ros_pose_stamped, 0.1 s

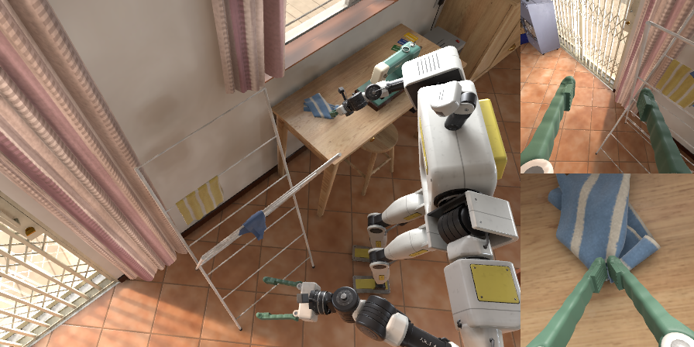R 344 -618 796, 38 -38 -84, -71 -70 0, 1. L 604 519 1266, 91 -8 -42, -9 -100 0, 90. Camera 554 772 2408, 8 -51 -85, -99 -10 -4
right_pose: {position: {x: 0.3439, y: -0.6180, z: 0.7964}, orientation: {x: 0.886, y: -0.370, z: 0.258, w: 0.106}}
right_gripper: {position: 0.0014}
left_pose: {position: {x: 0.6043, y: 0.5193, z: 1.2659}, orientation: {x: 0.840, y: -0.037, z: 0.540, w: 0.023}}
left_gripper: {position: 0.0896}

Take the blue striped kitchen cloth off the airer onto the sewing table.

right_pose: {position: {x: 0.3423, y: -0.6165, z: 0.7946}, orientation: {x: 0.887, y: -0.370, z: 0.254, w: 0.105}}
right_gripper: {position: 0.0000}
left_pose: {position: {x: 0.6046, y: 0.5191, z: 1.2659}, orientation: {x: 0.840, y: -0.037, z: 0.540, w: 0.023}}
left_gripper: {position: 0.0890}
